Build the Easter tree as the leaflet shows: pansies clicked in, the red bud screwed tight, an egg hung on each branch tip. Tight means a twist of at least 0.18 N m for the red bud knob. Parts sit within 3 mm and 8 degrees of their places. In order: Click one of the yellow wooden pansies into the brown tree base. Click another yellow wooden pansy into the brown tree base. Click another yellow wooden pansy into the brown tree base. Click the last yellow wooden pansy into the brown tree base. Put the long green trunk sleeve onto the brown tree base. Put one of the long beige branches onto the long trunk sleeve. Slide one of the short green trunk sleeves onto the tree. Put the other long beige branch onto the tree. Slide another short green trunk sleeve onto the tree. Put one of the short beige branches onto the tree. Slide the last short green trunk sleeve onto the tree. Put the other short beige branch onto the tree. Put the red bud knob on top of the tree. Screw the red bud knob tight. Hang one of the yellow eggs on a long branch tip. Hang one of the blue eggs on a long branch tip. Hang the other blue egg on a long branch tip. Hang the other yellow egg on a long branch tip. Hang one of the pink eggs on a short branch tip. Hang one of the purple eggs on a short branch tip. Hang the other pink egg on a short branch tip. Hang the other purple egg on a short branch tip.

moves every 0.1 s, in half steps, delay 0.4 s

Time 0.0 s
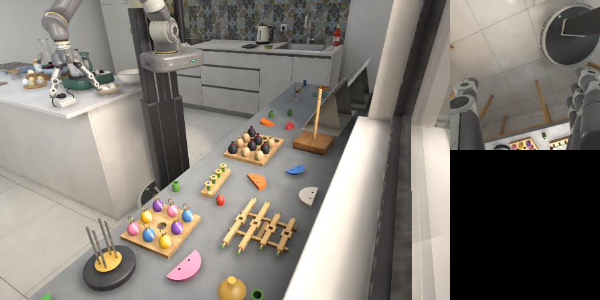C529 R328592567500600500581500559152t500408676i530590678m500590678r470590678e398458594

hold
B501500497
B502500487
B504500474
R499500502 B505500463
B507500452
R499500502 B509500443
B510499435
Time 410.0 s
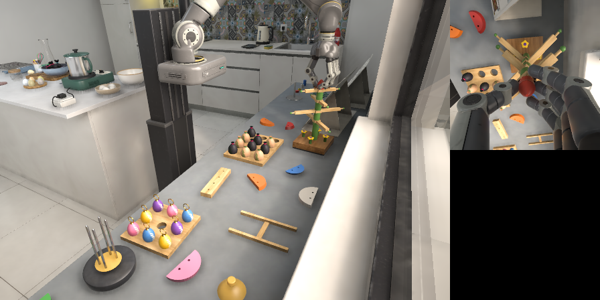C529 R599592556500600500570500429023t500479675i530513676m500525679r470514675e523470591

hold
hold
R500500500500508503500
R500502500500516503500
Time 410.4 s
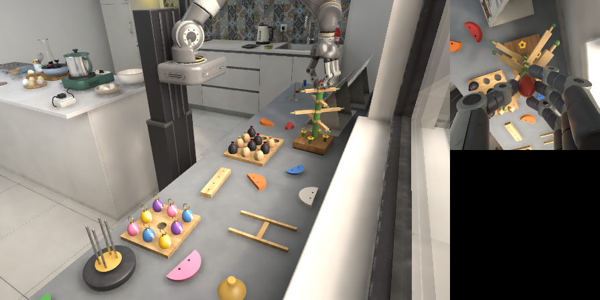C529 R599592556501600500560500420023t500479675i530513676m500525679r470514675e523471593

R500502500500522500500
R500500500502526499500
R500500500500524500500
R501500502500520500500
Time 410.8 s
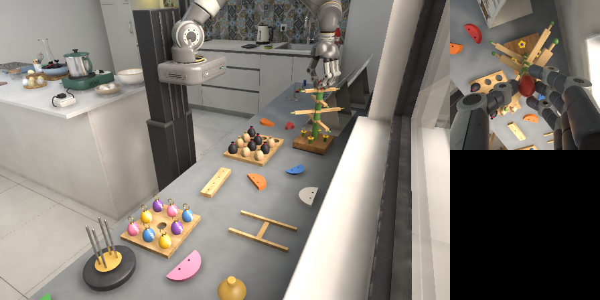C529 R599592556499600500555500417023t500479675i530513676m500525679r470514675e523471593

hold
hold
R500498500500524500500
R502498499500548500500
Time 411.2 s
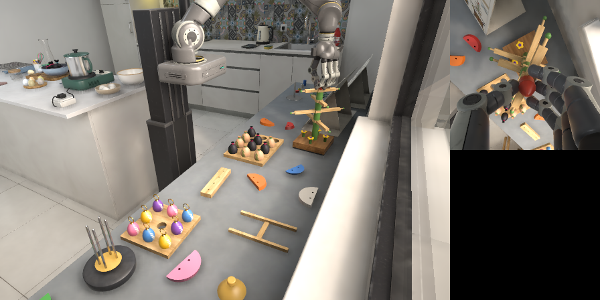C529 R599592556500600500540500408022t500479675i530513676m500525679r470514675e523472594

R503498500500556500500t500510497m500484495
R503500500500552500500
R500500500500532500500
hold
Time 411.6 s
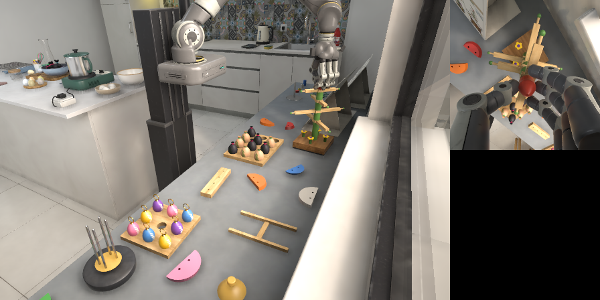C529 R598592556500600500522500403022t500479675i530513676m500525679r470514675e524472596

hold
R502500499501522502500t500509497
R503500498501546502500
R504498499500554500500t500508497m500485495
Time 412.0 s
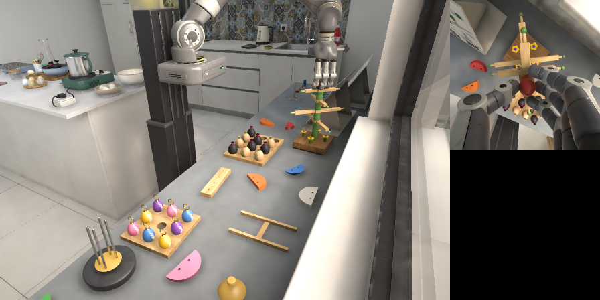C529 R599592556500600500497500400022t500479675i530513676m500525679r470514675e524473598

R502498499500552500500
R500498497500532500500e502508513
Rt500508497
R502498499500502500500
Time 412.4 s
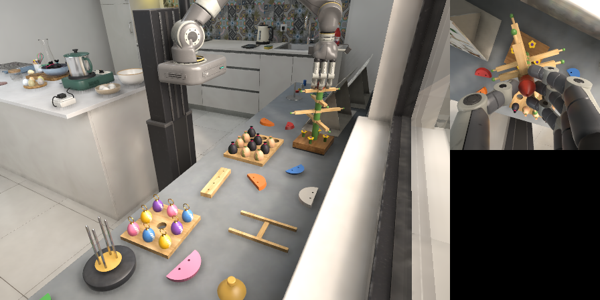C529 R599592556500600500471500404022t500479675i530513676m500525679r470514675e525474599

hold
hold
R500498500500506500500
R500500500500514500500
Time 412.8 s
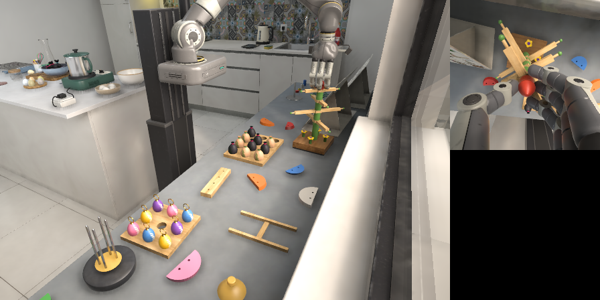C529 R599592556499600500457500410022t500478675i530513676m500524679r470514675e525476601

R500500500500530500500
R500498500500544500500
R502500499500548500500
R503500498500546500500
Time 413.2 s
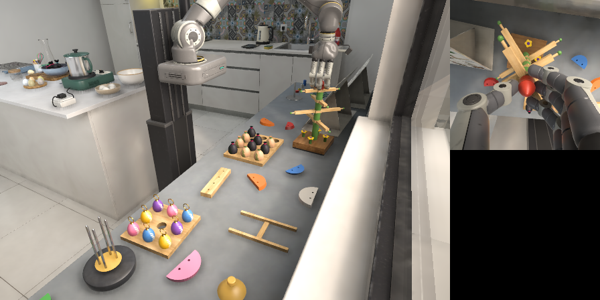C529 R599592556500600500453500412022t500478675i530513676m500524679r470514675e525476601

R500500500500530500500
Rt500510497m500486496
hold
Rt500511497m500484495
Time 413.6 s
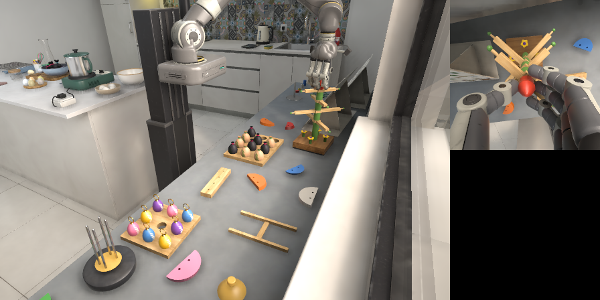C529 R600592555500600500426500433023t500478675i530513676m500525679r470514675e526477603

Rt500508497m500488496
Rt500503499m500496499
Rt500499500i500501500m500501500r500501500
Rt500497500i500502500m500502500r500502500
Rt500496500i500504500m500503500r500504500
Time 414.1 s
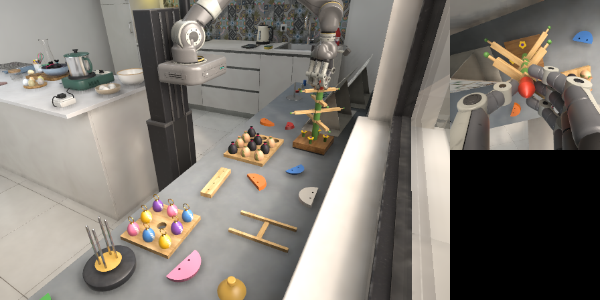C529 R600592555500600500423500436025t500478676i530513676m500526679r470514675e526478604

R497500502t500495499i500505500m500504499r500505500
Rt500488500i500516502m500510499r500515502
Rt500490500i500516502m500510498r500515502
Rm500505499r500513502
Ri500507501m500499500
hold
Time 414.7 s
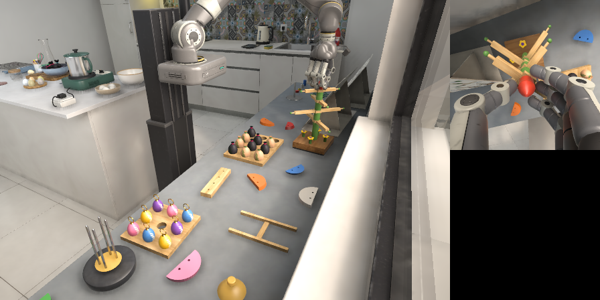C529 R600592556500600500423500436035t500472675i530519676m500531679r470520676e526477604

hold
R500496500i500501500r500501500
R500492500i500501500
R500484500
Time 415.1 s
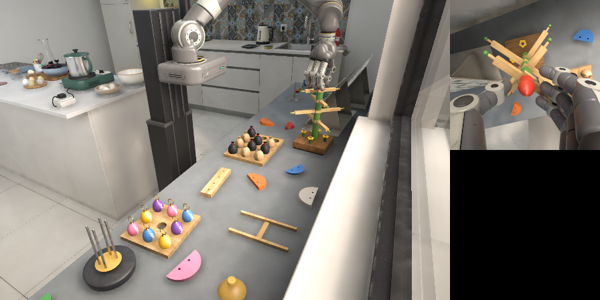C529 R600592556500600500423500436047t500465676i530532678m500535678r470532678e526477604

R500472500
R500462500
R500454500
R501454502
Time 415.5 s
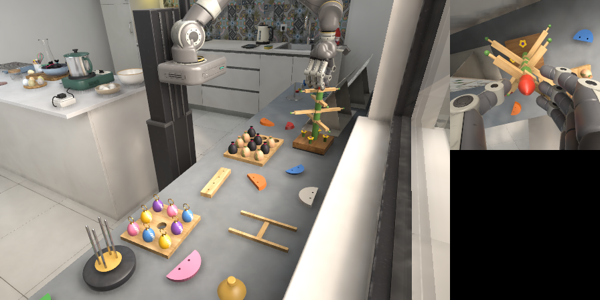C529 R600589556500600500423500436046t500465676i530533678m500534678r470533678e525476603

R500466500
R500478500
hold
R500498500
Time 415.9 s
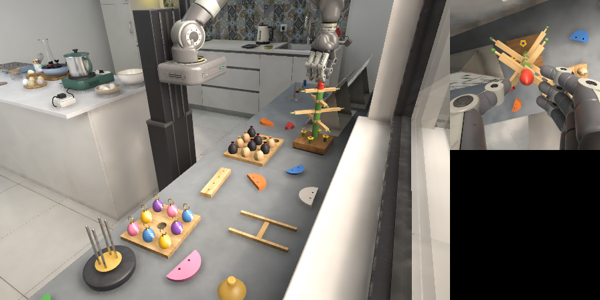C529 R600580556500600500423500436046t500465676i530533678m500534678r470533678e522473603

hold
hold
R491500494500502500500
R482500489
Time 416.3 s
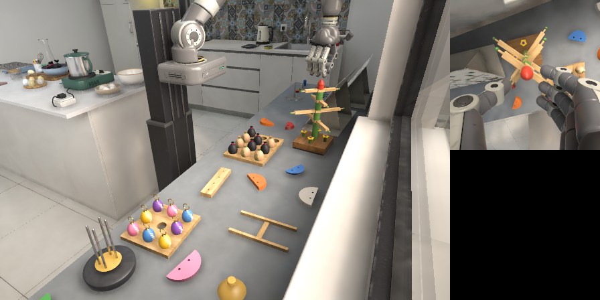C529 R600578556500600500423500436046t500465676i530533678m500534678r470533678e521472602

R470500480499504498500
R457498472499508498500
R443496460500510497500
R432498451498510497500
R421498444498512497500
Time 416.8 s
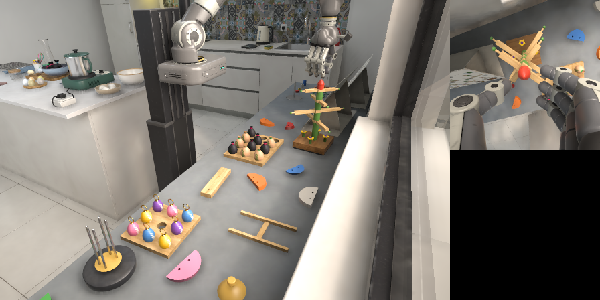C529 R597578554500600500422500437046t500465676i530533678m500534678r470533678e519470602

R416496443498514497500e460470490
R415496439498514497500
R417498437498514497500
R417500437496514498500
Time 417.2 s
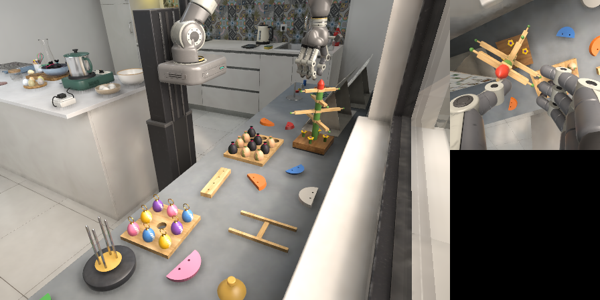C529 R584578545503600499418501443046t500465676i530533678m500534678r470533678e511463600

R415502438496516498500
R413508442496516498500
R411512444496516498500
R414516444494516499500
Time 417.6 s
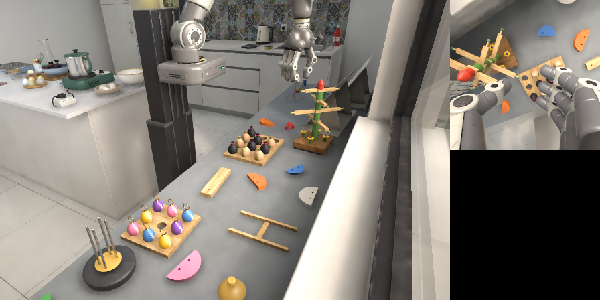C529 R565577532506600497412504452046t500465676i530533678m500534678r470533678e502457595

R417522445494516499500
R418526443494516499500
R416530443494518499500
R414534444494518499500
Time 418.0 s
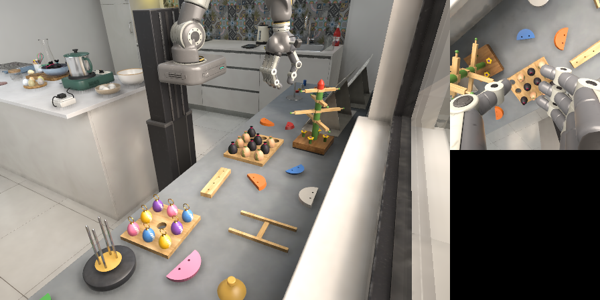C529 R546579519508600494407505463046t500465676i530533678m500534678r470533678e495453590

R416536447494518499500
R418538449494518499500
R419538448496518501500e531512455
R418538446496518501500e552524459
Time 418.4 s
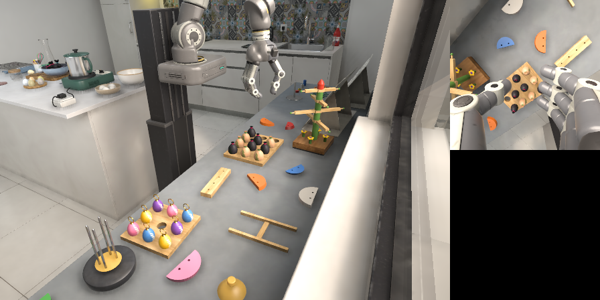C529 R527586507508599490403505475046t500465676i530533678m500534678r470533678e495451582

R421540447493518500500e560532456
R424538447493518500500e561538448
R424536447494518499500e551538438
R423536450494516499500e534536428
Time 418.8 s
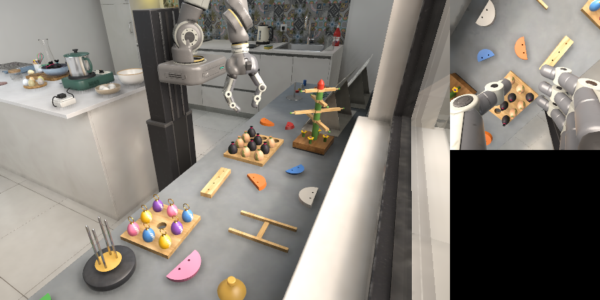C529 R508594495507599486401505489046t500465676i530533678m500534678r470533678e501454571

R420536452494516499500e514530418
R426534457494516499500
R437532462494514499500
R450524470497512500500
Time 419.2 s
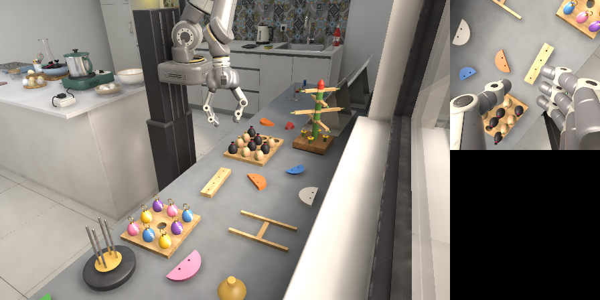C529 R489604483505598481400506503046t500465676i530533678m500534678r470533678e512462557

R461518477497510500500
R471512484497506500500
R482506489498504501500
R492502493
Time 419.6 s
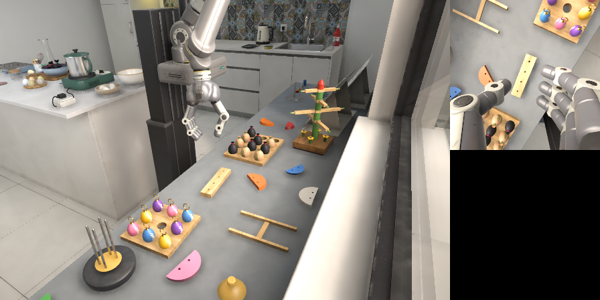C529 R475610475504597478401507513046t500465676i530533678m500534678r470533678e511468540

hold
hold
hold
R499500498499502498500
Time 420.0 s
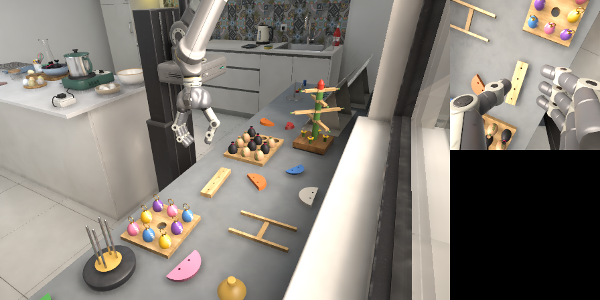C529 R470612471503597477402507517046t500465676i530533678m500534678r470533678e510470536

R499500496499504498500
R497500492499508498500
R496500488497512500500
R494500485496516498500
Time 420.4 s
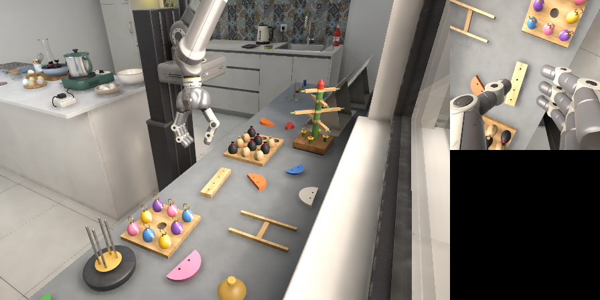C529 R470613471503597476402507518046t500465676i530533678m500534678r470533678e510470536

R493500480496520498500
R491502477495524496500
R491502474495526496500
R490500470494530495500e491502487
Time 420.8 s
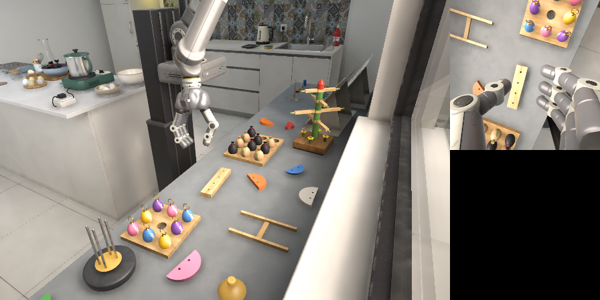C529 R469613468501596474404509528046t500465676i530533678m500534678r470533678e510470535

R489500468492534493500e488500487
R485500466491538494500e491504484
R484502465490540493500e493506483
R482502461488542491500e490506480
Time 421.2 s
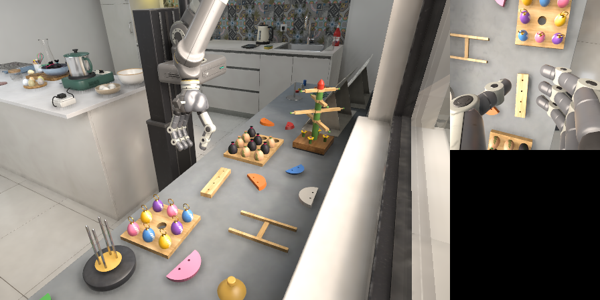C529 R467613463499596470411513545046t500465676i530533678m500534678r470533678e509471532

R480500460490546490500
R478500459489550488500
R478502459486552488500
R475502459485556486500
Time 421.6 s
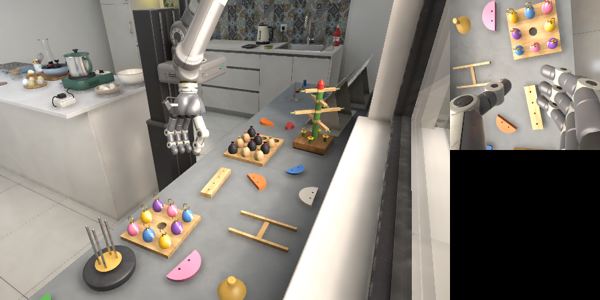C529 R463613455495593464430522568046t500465676i530533678m500534678r470533678e507473528

R473502460485558483500
R470502460484560482500
R468502459483562483500
R467502462481564481500
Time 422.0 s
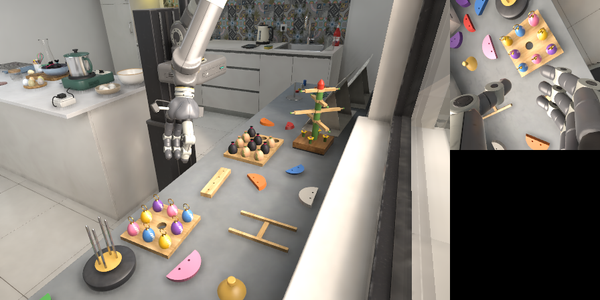C529 R457614446488591459465535587046t500465676i530533678m500534678r470533678e505475523

R468502464482566479500e479510475
R465504466481568477500
R463506470481570477500
R463508473479570475500
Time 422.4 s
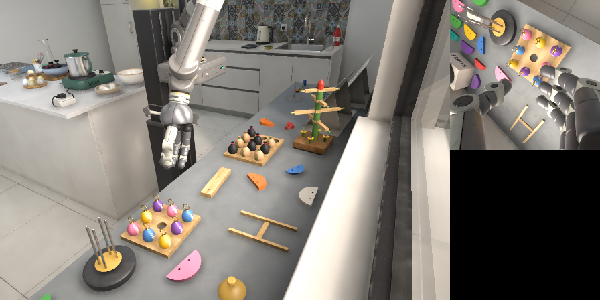C529 R449614436479587455521549585046t500465676i530533678m500534678r470533678e500476517

R462508476477572475500
R465510479477574475500
R466510481477574475500
R462512486478576474500e468510474
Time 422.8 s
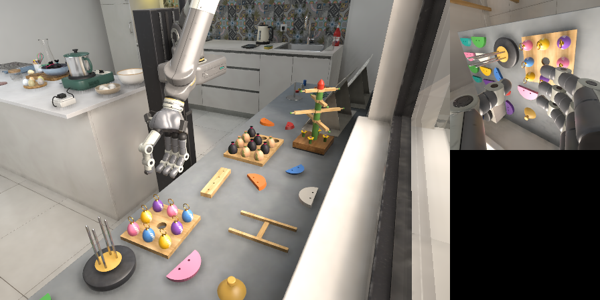C529 R441616430471585455564552557046t500465676i530533678m500534678r470533678e493478511

R462512488477576472500e461508474
R464514492475576473500e463510477
R469516495475578473500e465512479
R472516499477578475500e465512479
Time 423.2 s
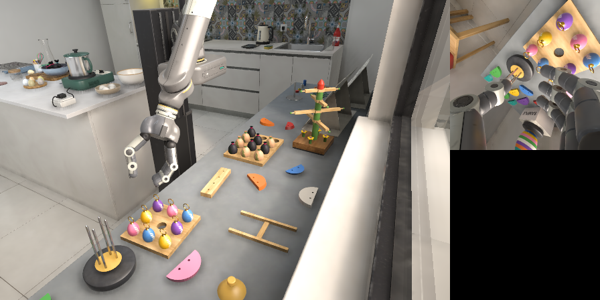C529 R433618426463584460591541501046t500465676i530533678m500534678r470533678e488481506

R473516500477578475500e463510480
R475518503477578475500e461510481
R479518505477578475500e460510482
R482518506478576477500e461510484
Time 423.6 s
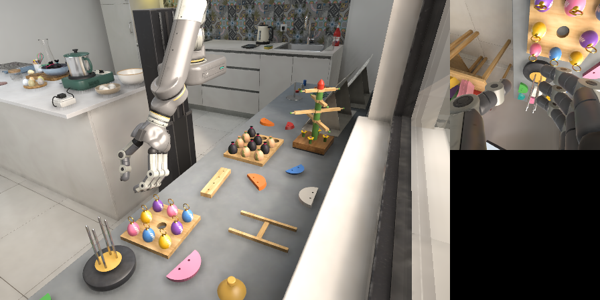C529 R426622425457585468580518442046t500465676i530533678m500534678r470533678e481484501

R486518508481576477500e459510485
R489518508482576479500e461510487
R492516509483574480500e462510488
R494516509483574480500e460510490
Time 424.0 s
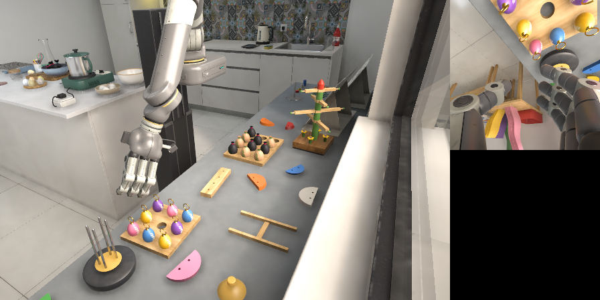C529 R421626427457588478533493406046t500465676i530533678m500534678r470533678e472486497

R497514510486572481500e458508491
R500512507486570481500e460508492
R504512505487568482500e462508493
R505510506491566484500e464510494
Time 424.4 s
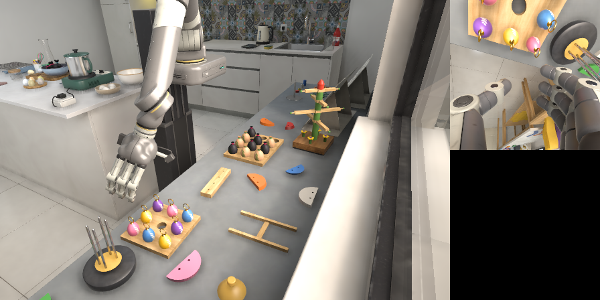C529 R419630429462592490474479406046t500465676i530533678m500534678r470533678e464489495

R506508505493564483500e464508495
R508508504494560485500e465508496
R510504503495556486500e466508498
R511502502495554486500e469506498
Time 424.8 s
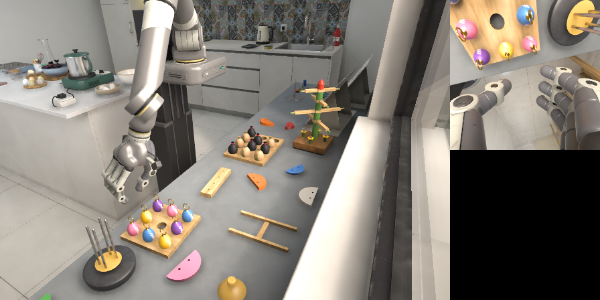C529 R420633430471596499427477435046t500465676i530533678m500534678r470533678e456491493

R510500500498552487500e472506499
R509500498499548488500e472508499
R512500499499544488500e473506500
R509498498499540488500e476504501
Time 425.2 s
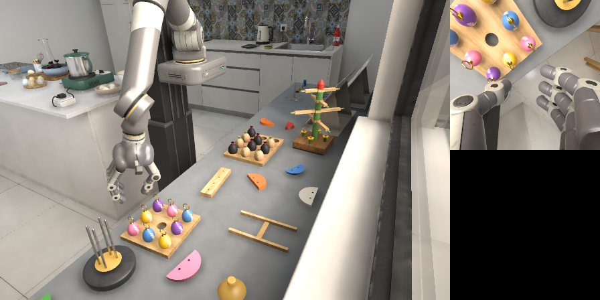C529 R423634431482598505404484475046t500465676i530533678m500534678r470533678e450492492

R509498498500536490500e478506501
R509498498500532493500e481506501
R508498497500528493500e483504500
R508496497500524493500e484502499
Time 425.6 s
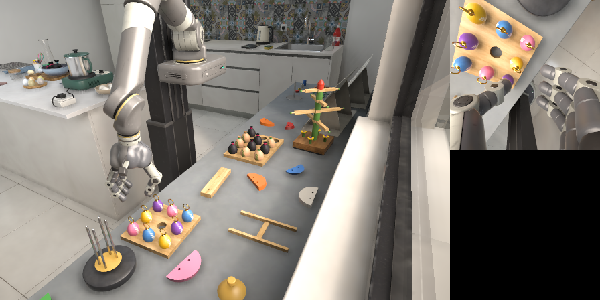C529 R425634431493599509401492510046t500465676i530533678m500534678r470533678e444494492

R506496498501520494500e487504499
R504498499502516496500e488504501
R503498498502512496500
R503498498500508497500
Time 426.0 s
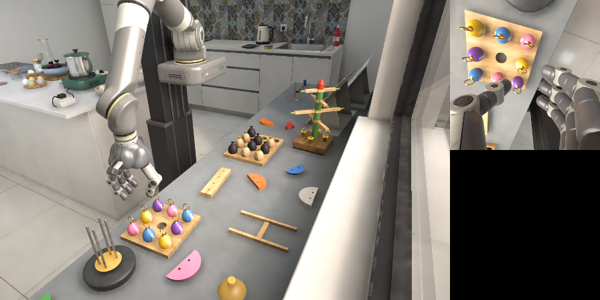C529 R427633430501600509406498533046t500465676i530533678m500534678r470533678e441495493

hold
R501500502500502500500
hold
hold
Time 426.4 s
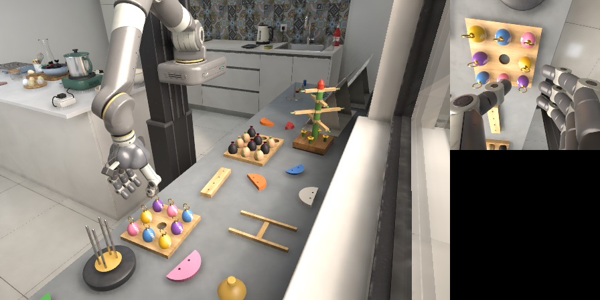C529 R428633430504599510409500541046t500465676i530533678m500534678r470533678e439495493

R500504500
R500510500
R500520500
R498530501
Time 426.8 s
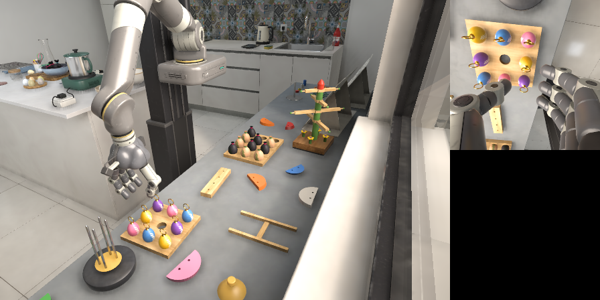C529 R428633430504599510409500542046t500465676i530533678m500534678r470533678e439495493

R498540501
R499544498
R500548500
R500546500
